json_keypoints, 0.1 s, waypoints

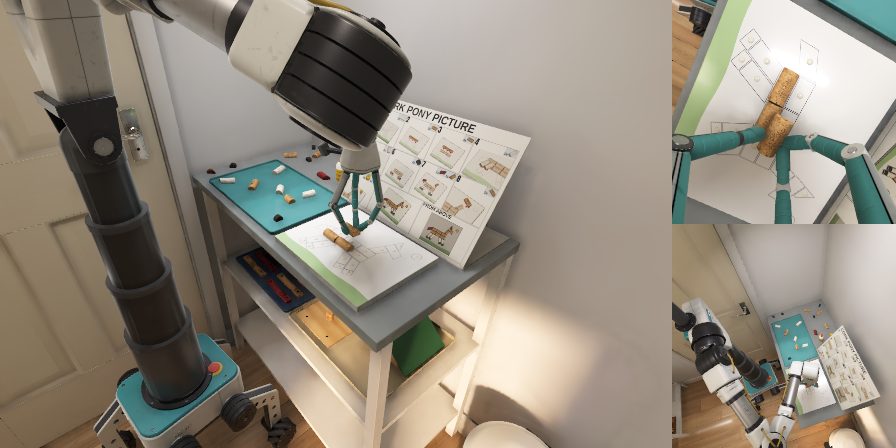R 371 -355 65, 0 1 -100, 98 -18 0, 13, tips 0 -29 199, 5 2 200, -4 1 200. Base. Camera -180 -805 532, 61 57 -55, 68 -73 0
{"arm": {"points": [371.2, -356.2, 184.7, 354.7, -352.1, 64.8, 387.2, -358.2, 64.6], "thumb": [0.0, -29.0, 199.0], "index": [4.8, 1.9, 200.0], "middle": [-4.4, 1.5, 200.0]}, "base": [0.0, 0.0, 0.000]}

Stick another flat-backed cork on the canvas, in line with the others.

{"arm": {"points": [350.2, -398.1, 168.7, 339.8, -395.6, 48.8, 359.6, -398.2, 48.7], "thumb": [0.0, -26.6, 198.8], "index": [-1.3, -1.3, 197.5], "middle": [1.7, -1.6, 197.5]}, "base": [0.0, -0.7, 0.000]}
